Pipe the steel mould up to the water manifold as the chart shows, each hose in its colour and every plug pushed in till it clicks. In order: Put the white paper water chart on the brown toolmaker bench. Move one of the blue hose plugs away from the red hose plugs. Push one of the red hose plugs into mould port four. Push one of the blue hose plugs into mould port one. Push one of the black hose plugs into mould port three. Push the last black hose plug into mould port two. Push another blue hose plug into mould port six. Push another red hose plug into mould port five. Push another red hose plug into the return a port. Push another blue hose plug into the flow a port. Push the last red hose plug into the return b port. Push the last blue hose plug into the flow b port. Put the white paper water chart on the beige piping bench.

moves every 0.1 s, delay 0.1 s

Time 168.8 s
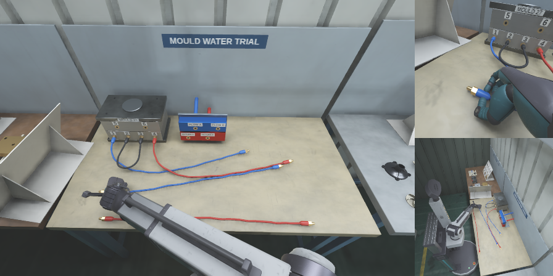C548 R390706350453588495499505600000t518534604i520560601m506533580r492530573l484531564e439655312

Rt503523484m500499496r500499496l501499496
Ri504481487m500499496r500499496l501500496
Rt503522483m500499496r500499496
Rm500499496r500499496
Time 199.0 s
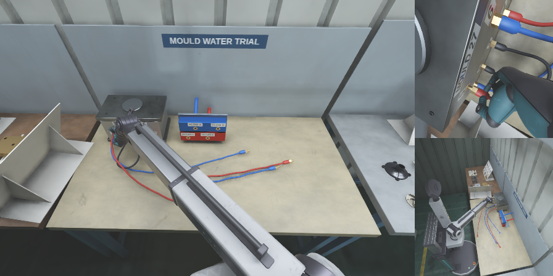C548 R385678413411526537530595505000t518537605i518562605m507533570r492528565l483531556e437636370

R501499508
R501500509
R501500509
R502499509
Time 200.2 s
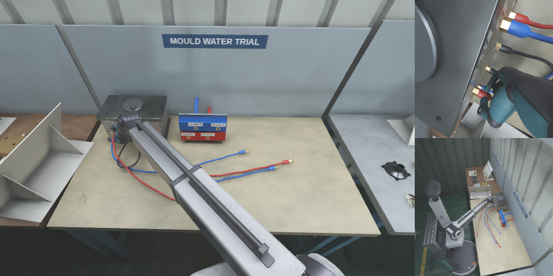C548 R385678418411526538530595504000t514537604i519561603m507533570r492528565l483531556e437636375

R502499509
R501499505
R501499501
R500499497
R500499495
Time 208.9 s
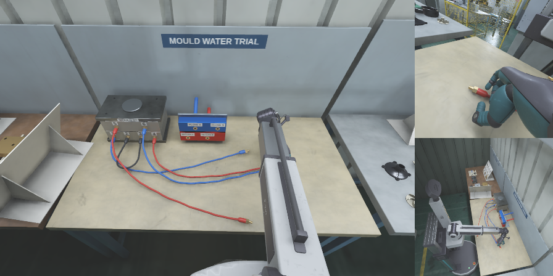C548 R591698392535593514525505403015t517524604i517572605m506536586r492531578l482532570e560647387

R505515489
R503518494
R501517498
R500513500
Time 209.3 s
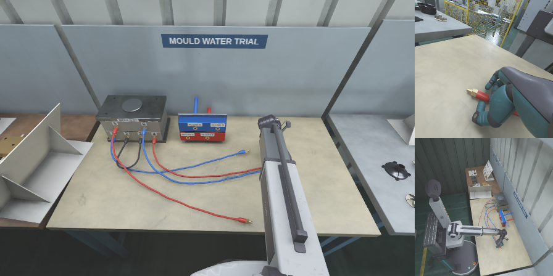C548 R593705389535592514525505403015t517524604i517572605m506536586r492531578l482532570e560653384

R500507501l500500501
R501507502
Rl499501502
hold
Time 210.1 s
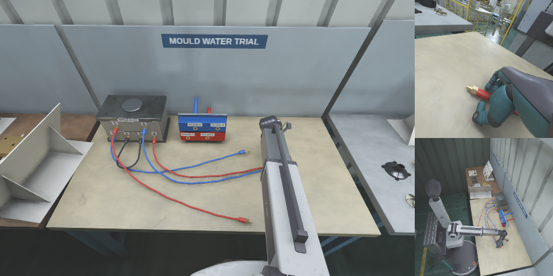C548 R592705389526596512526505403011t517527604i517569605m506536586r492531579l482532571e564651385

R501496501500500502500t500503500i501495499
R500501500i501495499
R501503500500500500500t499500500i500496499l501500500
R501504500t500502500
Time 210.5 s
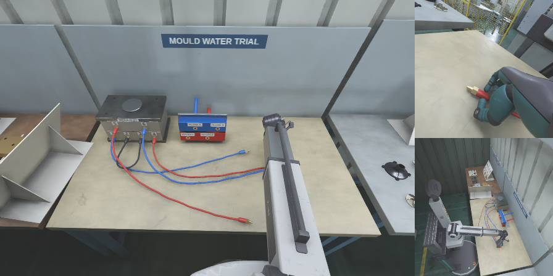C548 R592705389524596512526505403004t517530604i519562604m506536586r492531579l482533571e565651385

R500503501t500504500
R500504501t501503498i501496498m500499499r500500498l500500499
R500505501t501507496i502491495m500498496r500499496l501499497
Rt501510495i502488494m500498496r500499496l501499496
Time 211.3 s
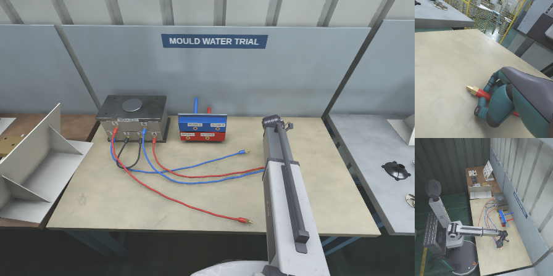C548 R592706389524596512526505403000t519533604i519560603m506533580r492530573l484531564e565652385

R501502501t500510494i501491496m500499496r500499496l500499496
R501500501t500514491i502486492m500499496r500499496
Rt502522485i505480486m500499496r500499496l500500498
Rt502523483i504479485m500500496r500499496l501501498
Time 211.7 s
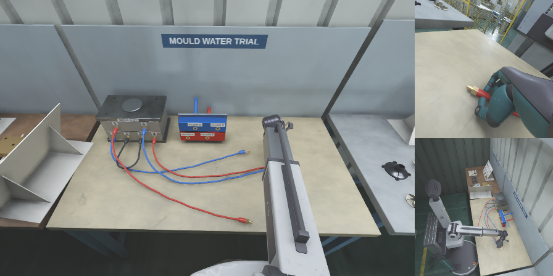C548 R592706389524596512526505403000t518534605i520559602m506532575r492528568l483530559e565651385

Rt503526480i504478484r500500496
Rm500500497l500501499
Rt503526479r500500497
hold
R500500501
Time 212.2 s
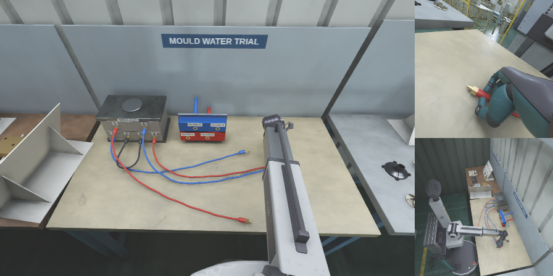C548 R592706389524596512526505403000t518534605i519559603m507532571r492528565l483531557e565651385

R498495501500499500500
R494489501500497500500
R483481501500493499500
R470476502501489498500
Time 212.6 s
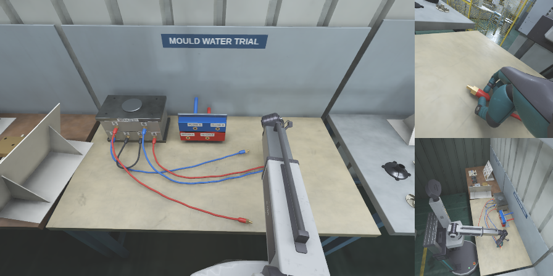C548 R589701389524596513530505405000t519535606i519559603m507532571r492528564l483531557e561648384

R460477503501485498500
R456481503501482498500
R454484504502481498500t502526477r499501498l501500500
R454486504502482497500
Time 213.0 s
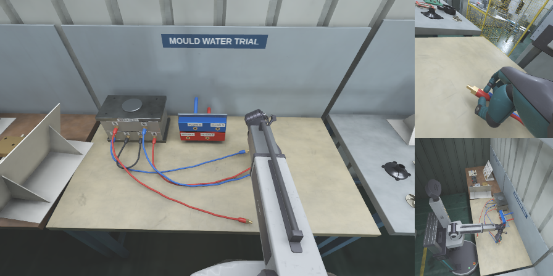C548 R571693391523595521553506415000t518535606i519559603m507532571r492528564l483531557e541640377

R454488504502482497500
R455488505502482497500
R455489505501482497500
R455489506501482496500
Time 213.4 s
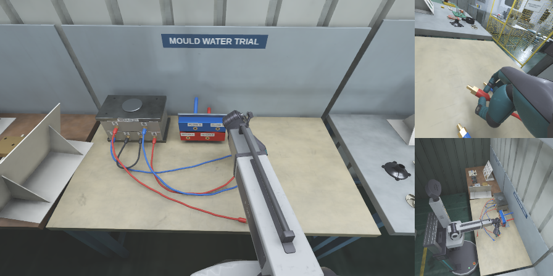C548 R552687393522593529573504432000t518535606i519559603m507532571r492529564l483531556e522637370

R455489508502483495500
R454489509503483495500
R454490510503483494500
R454490510503483493500
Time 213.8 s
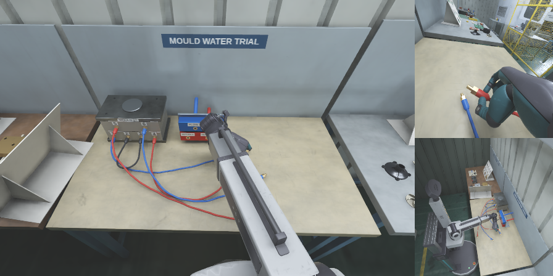C548 R532683397521590537588499452000t518535606i519559603m507532571r492529564l483531556e503636365

R453493510502485493500t503525476i505478484r500500499
R451496510502486495500
R450502508500487499500
R451507504498487502500
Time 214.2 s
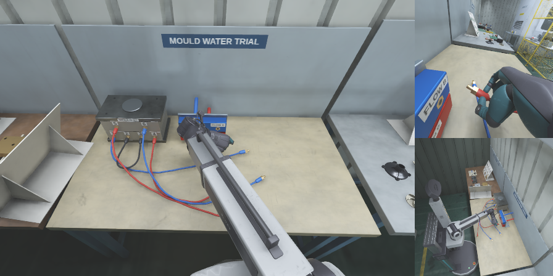C548 R511681401519588543596493472000t518535606i519559604m507532571r492529564l483531556e485637361

R453511500496488506500
R454514498495489508500
R454516496494490510500
R455518496492491511500
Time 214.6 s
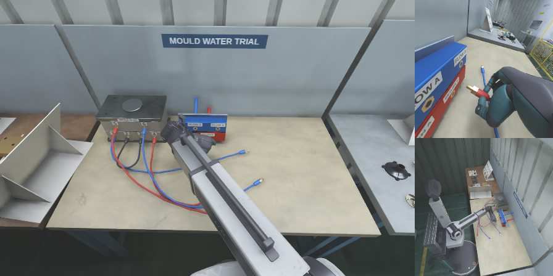C548 R491687400504592539599500488000t519535606i519559604m507532571r492529564l483531556e474638359

R460519497492492512500
R465519498492493511500
R473517499494495509500t502525475i505478485
R482514501496497507500
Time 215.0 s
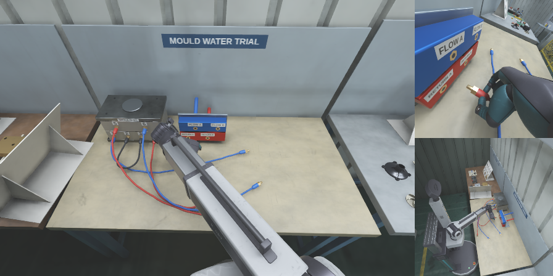C548 R475695399488595529599513497000t518535606i519559604m507532571r492529564l483531556e467640360

R490511503497498504500
R496508503498499502500
R499504503
hold
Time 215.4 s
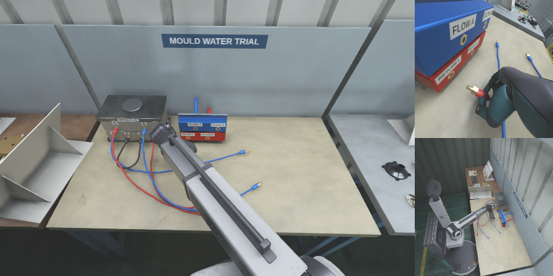C548 R471698399484595526599517498000t518535606i519560604m507532571r492529564l483531556e466643362

hold
hold
R501500500
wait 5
R503497506
R504494511
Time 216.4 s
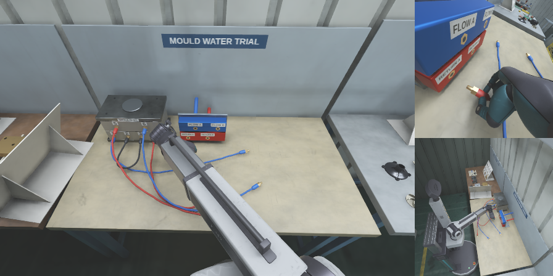C548 R472698400484595526599517498000t518535606i519560604m507532571r492529564l483531556e466642363

R504495516501500501500t503525474
R503497518
R502499516
R501499512
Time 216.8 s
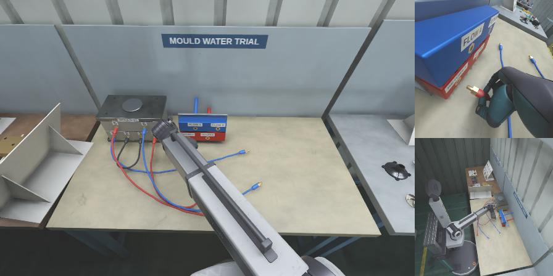C548 R473697406483595527598518499000t518535606i519560604m507532571r492529564l483531556e467641369

hold
hold
R502500501
hold
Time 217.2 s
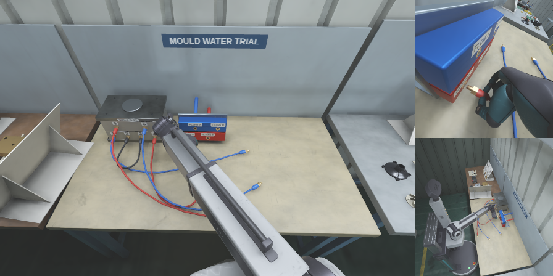C548 R473696408483595527598518499000t518535606i519560604m507532571r492529564l483531556e467641370

hold
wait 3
R500499502
R499498503t503525473i505478486
R500498504
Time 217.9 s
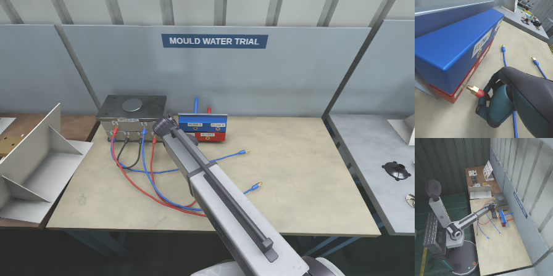C548 R473696409483595527598518498000t518535606i519560604m507532571r492529564l483531556e466641371

R501499504
R501500504
R501500505
hold
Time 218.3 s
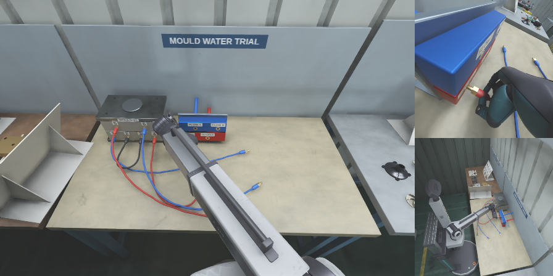C548 R473696410483595527598518498000t518535606i519560604m507532571r492529564l483531556e466641372

hold
hold
R500499503
R500499505
R501500507
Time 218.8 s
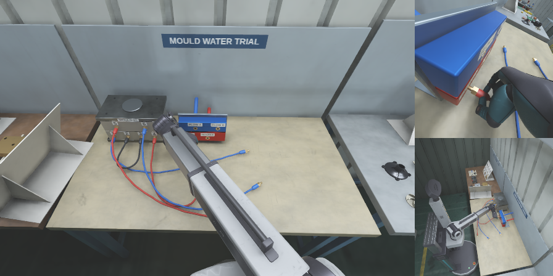C548 R473696411483595527598518498000t517536605i519560604m507532571r492529564l483531556e466641373

R501500508
R500500508
R500500508
R500500509500499500500
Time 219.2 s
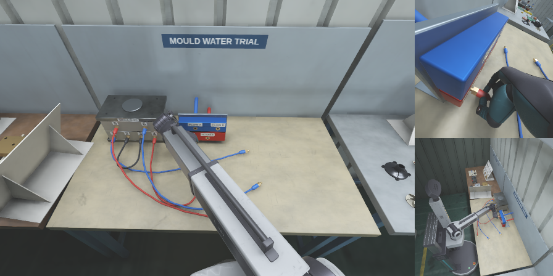C548 R473696413483595527598518498000t516536605i519560604m507532571r492529564l483531556e466641375

R500501510
R499501512t505524480i506476479
R499501512
R499500509
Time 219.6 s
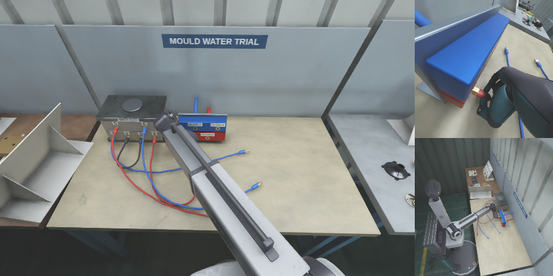C548 R473696415483595527598518498000t515536605i519560604m507532571r492529564l483531556e466641377

hold
hold
R500500505
R500500502
R500500499
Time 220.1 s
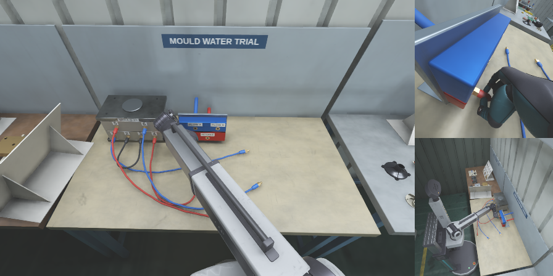C548 R473696415483595528598518498000t515536605i519560604m507532571r492529564l483531556e466641377

R500500497
R500500497
hold
hold
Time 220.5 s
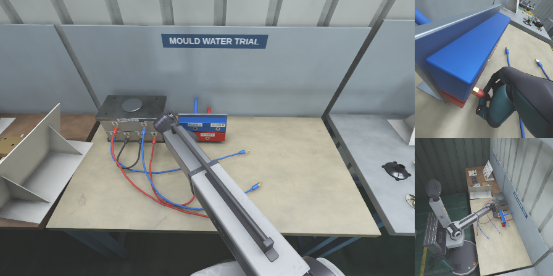C548 R473696413483595527598518499000t517535606i519560604m507532571r492529564l483531556e466641375

R501499500
hold
hold
hold
R501500500
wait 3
Rt503525480i505477482
Rt501513492i502488493
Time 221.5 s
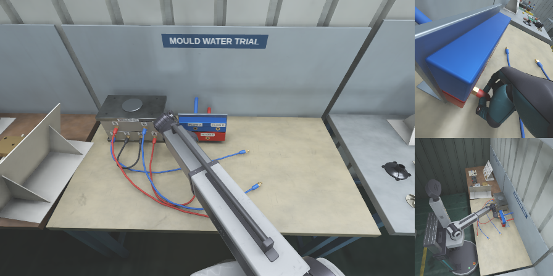C548 R473696414483595527598518499000t517535606i519560604m507532571r492529564l483531556e466641375

Rt500499500i500501500r500500501l501500500
Rr499500500l499500500
Rr500500499l499500500
Rt500499499i500500499r500500499l501500500
Rt500498499i500501500l501500500
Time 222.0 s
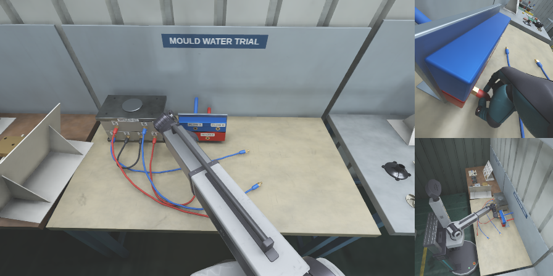C548 R473696414483595527598518499000t517533606i519562604m507532571r492528564l482531556e466641375

Rt500495500i499505501m500500502r500500502l501500502
Rt500492499i498509501m500502508r500501505l500500505
Rt500492499i498510501m500502509r500501505l500500507
Ri499505501m500503509r499502509l500500509
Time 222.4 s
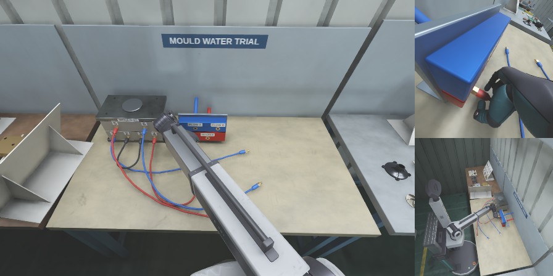C548 R473696414483595527598518499011t517525605i517571605m507533577r492529569l483531560e466641375

Rt500499499i500501500m500501503l500500504
Rm500501505r499501506l500500505
R504495498m500501505r500501503l500500504
R508489494r500501502l500501505
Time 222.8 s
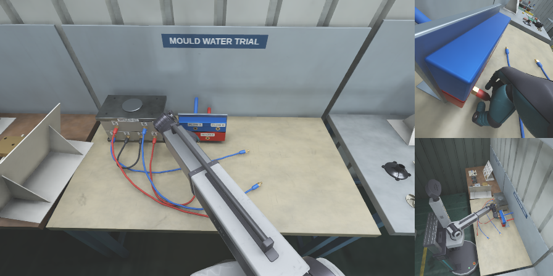C548 R473696413483595527598518499014t517524604i517572605m507535584r491531577l482531567e467641375

R523484492500500499500m500501503l500501502
R542481492500501498500l500501502
R557482494501501498500
R563485496501501498500
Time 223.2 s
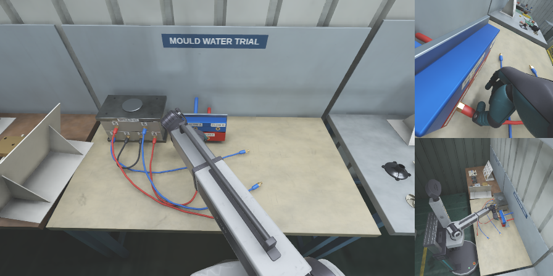C548 R489689410485595528599516498014t517524604i517572605m507536587r491532578l482532570e480635370

R565489498501502498500
R565491500501502498500
R566492501501501498500
R566493501501501497500
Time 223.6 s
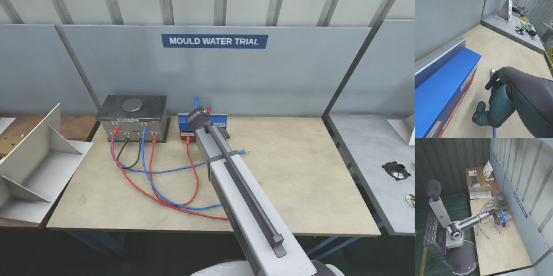C548 R515684409487595529599514497014t517524604i517572605m507536587r491532578l482532570e502631368

R566494501501502497500
R566494502502502497500
R561495502
R554496502501501498500
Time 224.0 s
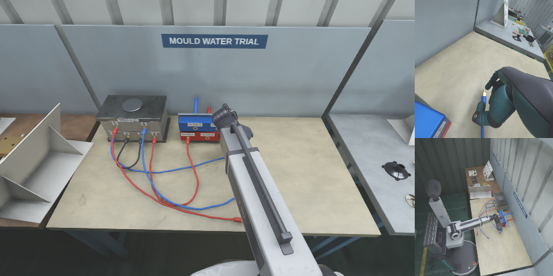C548 R542682410491595531599511495014t517524604i517572605m507536587r491532578l482532570e523630367

R542497502501501498500
R531498501501501498500
R519499501
R509500501500501499500
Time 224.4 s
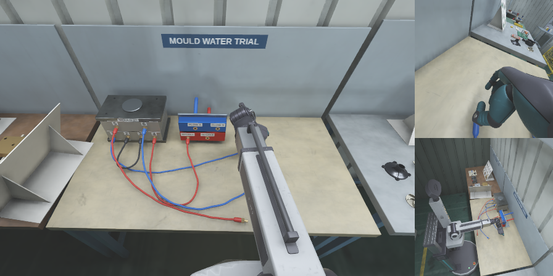C548 R556681410493594532599510495014t517524604i517572605m507536587r491532578l482532570e533630367

hold
hold
hold
B500502500
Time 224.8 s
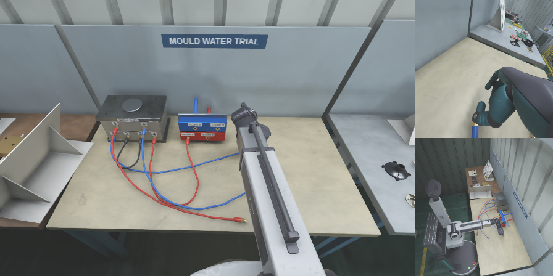C548 R556681410493594532599509494014t517524604i517572605m507536587r491532578l482532570e533630367

B499507500
B499515500
B498523500
B498530500
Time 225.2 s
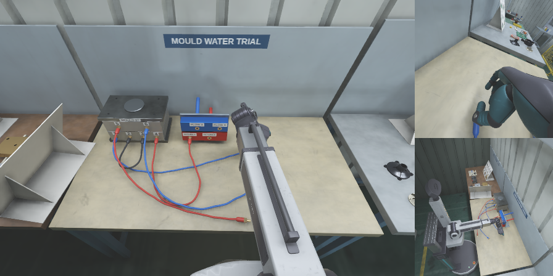C548 R554680411493594532599509494014t517524604i517572605m507536587r491532578l482532570e530629368

B497536500
B497542500
B496548500
B495554500
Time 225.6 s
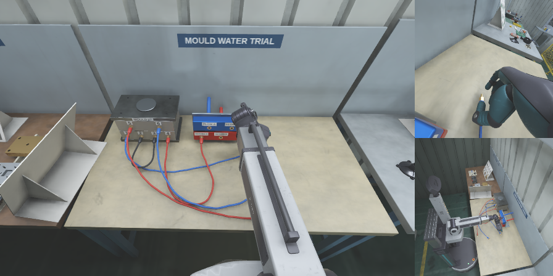C548 R556681413493594532599509495014t517524604i517572605m507536587r491532578l482532570e532630369

B495558500
B495561500
B495563501
B495564501
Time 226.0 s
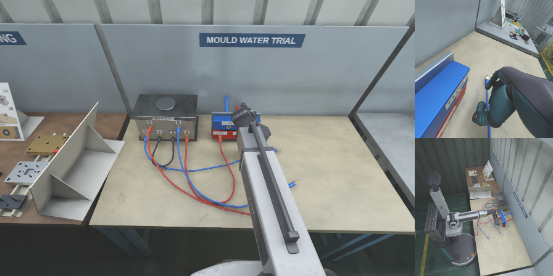C548 R552679412494594532599509494014t517524604i517572605m507536587r491532578l482532570e529628369

B495565500
B495565500
B495563500
B495560500
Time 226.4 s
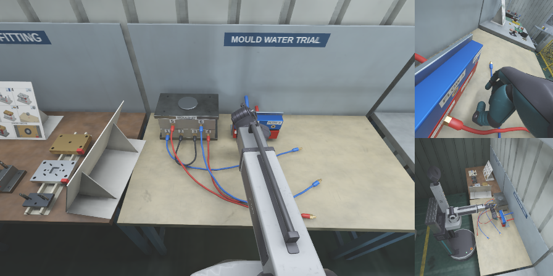C548 R550679413494594532599509494014t517524604i517572605m507536587r491532578l482532570e527629370

B495557500
B495554500
B496549500
B497543500
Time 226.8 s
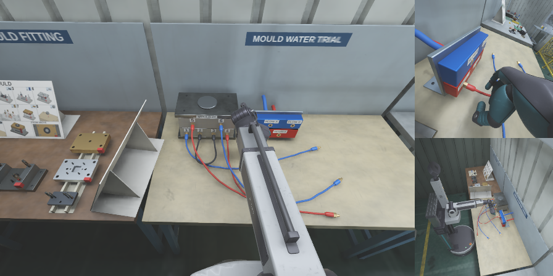C548 R555679414494594532599509494014t517524604i517572605m507536587r491532578l482532570e532628371

B497537500
B497530500
B498523500
B499516500
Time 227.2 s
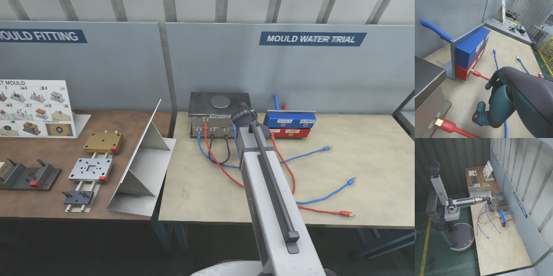C548 R561679414494594532599509493014t517524604i517572605m507536587r491532578l482532570e538628371

hold
hold
hold
hold
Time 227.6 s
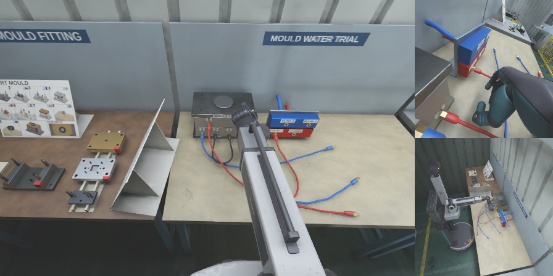C548 R559679413493594532599509494014t517524604i517572605m507536587r491532578l482532570e536628370

hold
hold
hold
R509500500
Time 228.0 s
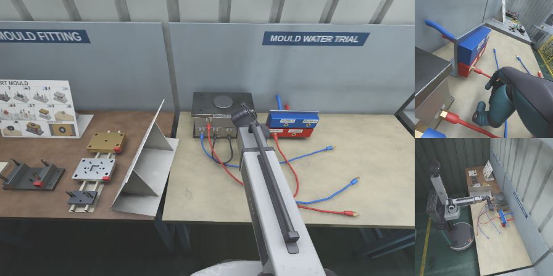C548 R558679413494594532599509494014t517524604i517572605m507536587r491532578l482532570e535628370

R518497499500499500500
R532488495501495500500
R543481491502489499500
R554484489503483499500
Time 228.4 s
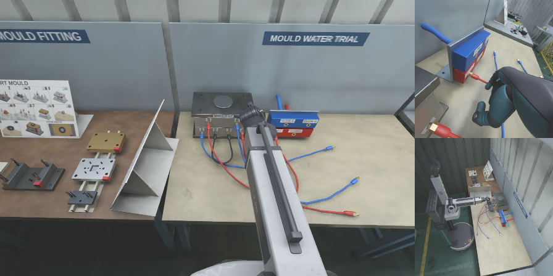C548 R570675411491594532600509502014t517524604i517572605m507536587r491532578l482532570e546625365

R559492490503478499500
R562501493502477499500
R562508496502478499500
R562513498502478499500
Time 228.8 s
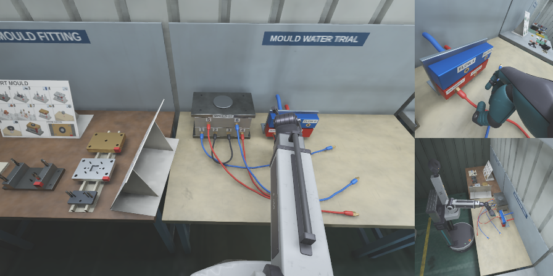C548 R594674408481593530594508533014t517524604i517572605m507536587r491532578l482532570e571625356

R562515499502479499500
R561516499502480499500
R560518500501480500500
R560520500501480500500
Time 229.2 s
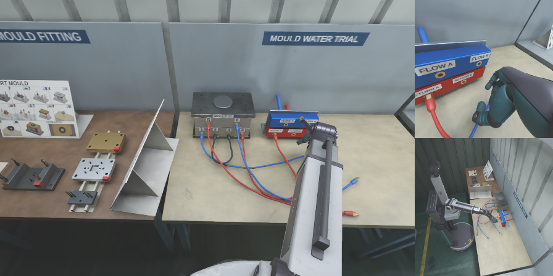C548 R619681407473593525580507560014t517524604i517572605m507536587r491532578l482532570e599631353

R560521501502480500500
R557522500502481499500
R552522500501483499500
R540519501501487499500
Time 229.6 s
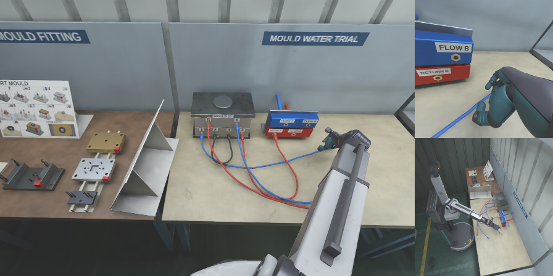C548 R642690406467593518560506580014t517524604i517572605m507536587r491532578l482532570e628639354

R528516501500491500500
R516512501500495500500
R509509501500497500500
R503506500
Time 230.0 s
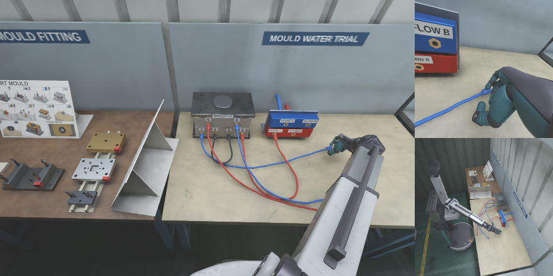C548 R650695406465592515552505585014t517524604i517572605m507536587r491532578l482532570e639644355

hold
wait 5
R499500501
hold
hold
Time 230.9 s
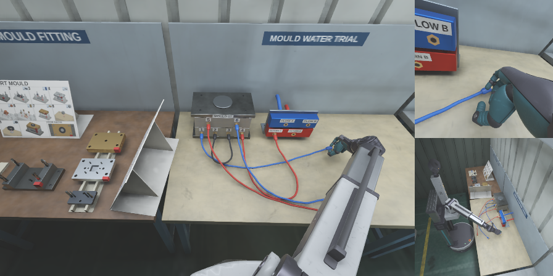C548 R651696406465593515552505585014t517524604i517572605m507536587r491532578l482532570e639645355

hold
R501501507
R502503513
R503508517
R503512517500500499500
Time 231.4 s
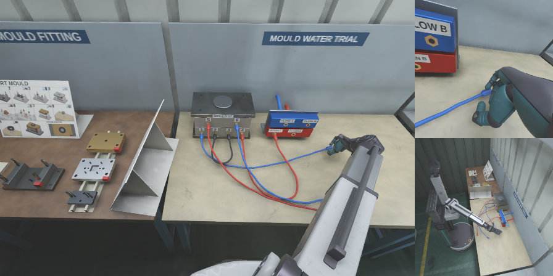C548 R651697409465592515552506585014t517524604i517572605m507536587r491532578l482532570e640646359

R502515512
R501515505
R500512501
R500508499
